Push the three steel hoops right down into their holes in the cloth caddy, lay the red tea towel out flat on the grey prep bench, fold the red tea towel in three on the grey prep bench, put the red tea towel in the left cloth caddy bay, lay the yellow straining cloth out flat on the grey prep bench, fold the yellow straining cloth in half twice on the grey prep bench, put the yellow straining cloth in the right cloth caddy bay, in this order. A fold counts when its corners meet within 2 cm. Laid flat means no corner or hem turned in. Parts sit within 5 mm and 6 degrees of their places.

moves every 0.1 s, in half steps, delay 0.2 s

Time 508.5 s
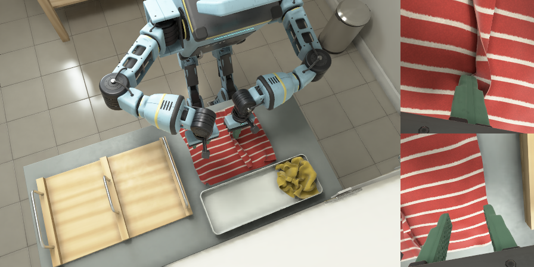C569 R515776341500600500407500464043e444727369 L553800358499596473407490464000e621742410

L511500470494498500500
L511498472494498500500e498492499
R500500500 L511496470494500500500
L512496468494500500500
L513500466
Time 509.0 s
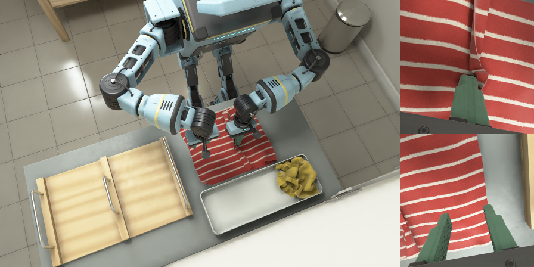C569 R515776341500600500407500464043e444727369 L555800350500595468407488464000e620742409

L512500468496500499500
L514500469496500500500
L514500469496500500500
L516498470496500499500
L515498472496500499500
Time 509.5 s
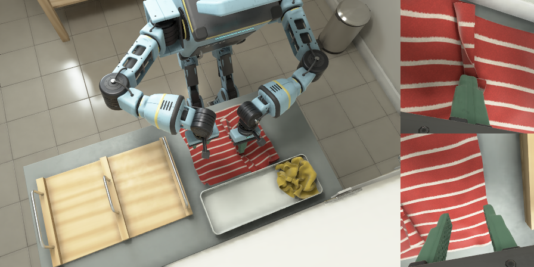C569 R515776341500600500407500464043e444727369 L559800341500594465407487464000e618742409

L516500470496498500500
L516502470
L516500470498500499500
L515498467498500499500
L515498467498500499500
